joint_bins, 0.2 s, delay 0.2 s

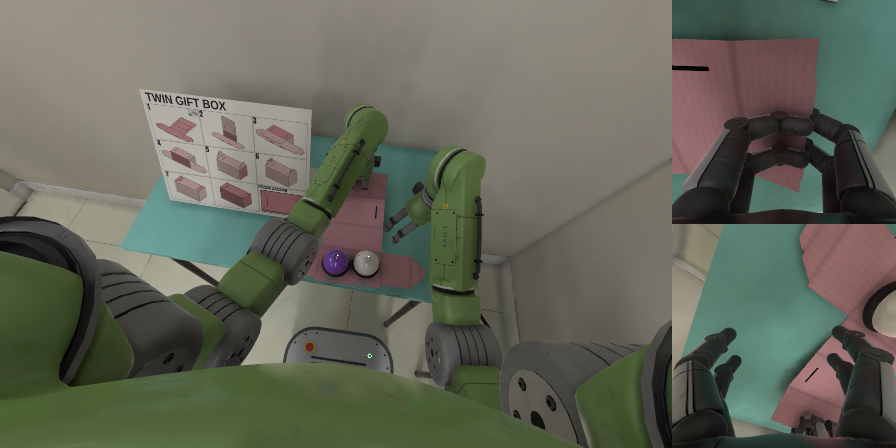R joints -6 -29 69 77 124 146 4, 445 -149 877, 9 6 -99, -56 83 0, 107, tips 19 -61 147, 18 62 147, -18 61 147, -18 -62 148. L joints -23 11 49 45 37 -119 -117, 583 4 850, 16 0 -99, 99 1 16, 0, tips 19 3 132, 18 16 112, -18 17 111, -18 2 132. Torso joints 687. Base. Camera 96 8 1513, 45 6 -89, 13 -99 0

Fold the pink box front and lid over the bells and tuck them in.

124 136 127 118 139 124 102 203 128 129 128 128 127 128 128 127 128 128 130 128 129 138 121 122 126 133 125 0 128 128 126 128 128 129 128 128 128 128 128 127 128 128 128 128
